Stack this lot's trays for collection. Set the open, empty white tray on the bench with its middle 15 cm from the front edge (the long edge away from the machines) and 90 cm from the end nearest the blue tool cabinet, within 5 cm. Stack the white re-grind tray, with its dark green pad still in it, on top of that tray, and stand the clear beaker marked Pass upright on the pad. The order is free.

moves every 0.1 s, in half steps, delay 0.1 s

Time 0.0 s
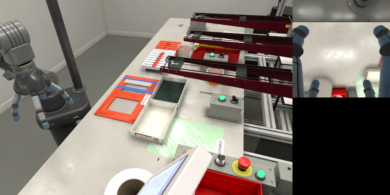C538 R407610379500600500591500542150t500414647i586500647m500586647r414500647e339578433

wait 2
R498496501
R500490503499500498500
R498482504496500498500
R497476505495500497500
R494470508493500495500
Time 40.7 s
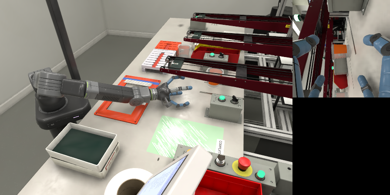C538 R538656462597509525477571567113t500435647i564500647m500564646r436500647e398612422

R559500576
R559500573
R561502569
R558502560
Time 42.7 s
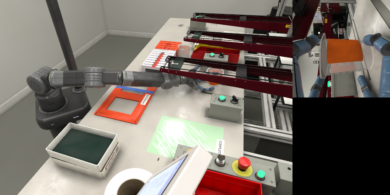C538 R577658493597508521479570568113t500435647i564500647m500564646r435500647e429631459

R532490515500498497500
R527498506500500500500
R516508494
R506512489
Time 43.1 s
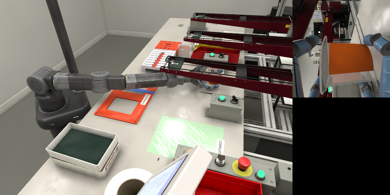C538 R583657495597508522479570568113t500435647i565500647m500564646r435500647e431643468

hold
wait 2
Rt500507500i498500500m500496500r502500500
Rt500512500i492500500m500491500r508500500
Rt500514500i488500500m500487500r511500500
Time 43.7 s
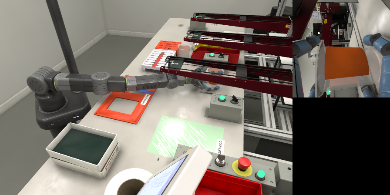C538 R584658494597508521479570568108t500439647i564500647m500563646r436500647e432647470

R500500500500502500500t500497500i488500500m500500501r511500500
Ri488500500m500503500r512500500
Ri501500500r512501500
R500502500500500500500t500501500i498501500m500496500r502501500
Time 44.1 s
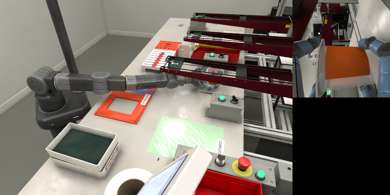C538 R584657494598508521480570568105t500439647i553499647m500560647r446499647e432646470

Rt500506500i493501499m500490500r507501499
Rt500510499i487501498m500485499r512501498
Ri487501498m501486499r513501498
Rt500506500
hold
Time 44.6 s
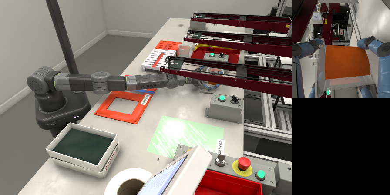C538 R584658494598508521480570568095t500444646i553498646m499555646r448497646e432646470

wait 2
R500498503
R495490510499498498500r511503499
R488490505500498500500
R485494492i487503499
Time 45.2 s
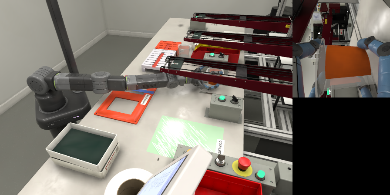C538 R583657494597507521480571568091t500446647i552497646m498554646r449498646e432645470

R484498485e493446474
R481498487r506501500e492446478
R472496490m503492500e488438474
R468500488i487504499e484444469
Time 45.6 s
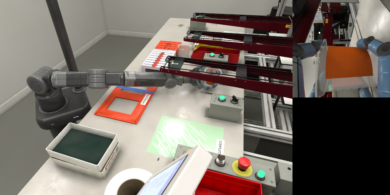C538 R580656493597507521480571568088t500448647i552497646m498552646r452498646e430635465

R478500493e489464478
R490502498m504491499r506501499e495486491
Ri489502499m502491499r507502499e499498498
hold
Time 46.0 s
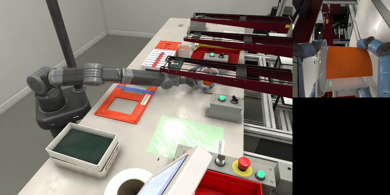C538 R576656491597508521480570568088t500448647i552498646m498552647r452498646e428628461

hold
R481500487
R461500473
R440500456
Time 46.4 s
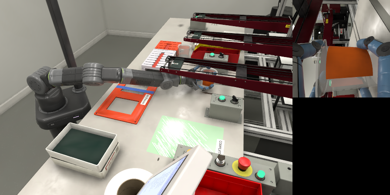C538 R574656490597508521480570568088t500448647i552498646m498552647r453497646e428627460

R431500452500496500500e455450425
R426498443e447456419
R424496441500494500500
R426494446500494500500
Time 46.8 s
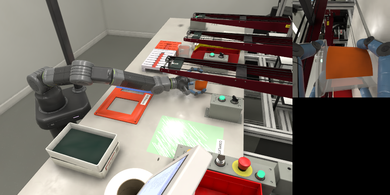C538 R561656481597508522479570568088t500448647i552498646m498552647r453497646e420617447

R427496444500492500500
R426496443500492500500
R422496435500492500500
R421496431
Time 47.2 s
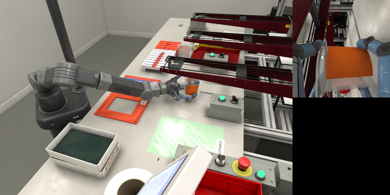C538 R547655470596508526476571567088t500448647i552498646m498552647r454497646e409611434

R423496427500494500500
R418496425500494500500
R413494422
R409484420500500500500e407478454
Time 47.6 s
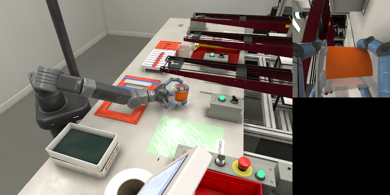C538 R532655456595508529474570566088t500448647i552498646m498552647r455497646e395607422

R410474419500506500500e404466470
R412462421500512500500
R411452423500514500500
R411450426500514500500
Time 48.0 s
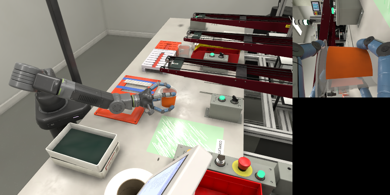C538 R515650441597508524477570567088t500448647i552498646m498552647r457497646e377601417

R411448426502514499500
R414448426502516499500
R414448424500516500500
R413452425500516500500e413456537
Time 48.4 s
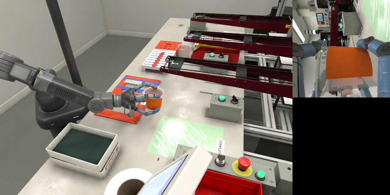C538 R498640427599508514484570570088t500448647i552498646m498552647r457497646e359590420

R410456422500518500500e415462540
R409460423499518498500
R409462423499518498500
R407470424500518500500
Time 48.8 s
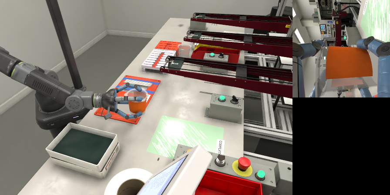C538 R481632412600508503492571570088t500448647i552498646m498552647r457496646e343582429

R407478427500520500500
R406484426500522500500
R404490424500522500500
R401498424500524500500
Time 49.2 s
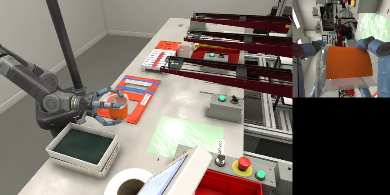C538 R463628398599508489502571571088t500448647i552498646m498552647r457496646e332576439

R398506427500524500500
R402514434500524500500
R409518436502524499500
R426526446500520497500
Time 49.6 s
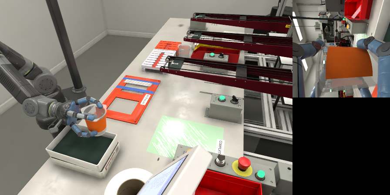C538 R444629384596508474513570570088t500448647i552498646m498552647r457496646e325574448

R440534456499514498500
R462540472
R478540484
R491536492501502502500
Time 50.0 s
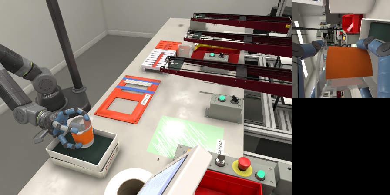C538 R434635376594507467519571568088t500448647i552498646m498552647r457496646e321576447

R496532495
R499520498
R499508498500500500500
R500504500m504492499r500505500
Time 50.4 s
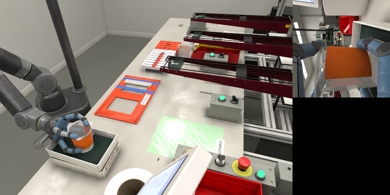C538 R433640375594508466519570568088t500447647i551498646m497552647r459496645e319578443

Rm505492499r498504500
Rm506492499
Ri491503499
Ri493502500m503494500r499503501
Rt500501500i498501500m502498500r500501500
Rt500499500i501500500m500501500r499500500
Ri501500500r498500500
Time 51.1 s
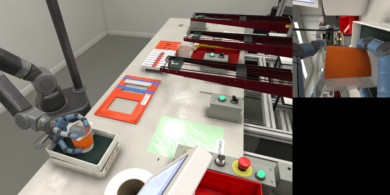C538 R433640375594507466519570568090t500447647i551497647m496552647r459496645e319579443

Rt500498500i502500500m501502500r497501500
Rt500497500i503501500m501503500r496501500
Rt500494500i506501500m502506500r491502501
Rt500488500i511502500m503513500r476504501
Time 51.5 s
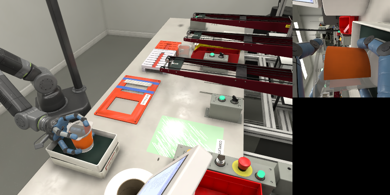C538 R433640375594508466519570568096t500443647i554497647m496555647r457495645e319579443

Rt500483499i513502500m505518499r468505500
Rt500486499i510502500m503512499r474505499
Rt500497500m501503500r492502500
Rt500504500r503500500
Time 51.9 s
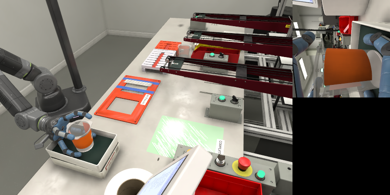C538 R433640375594508466519570568128t500426646i567499647m500570646r426500646e319579443

Rt500506501m501498500
Rt500503500
hold
Rr501500501
R497498500
R484492503e489496515
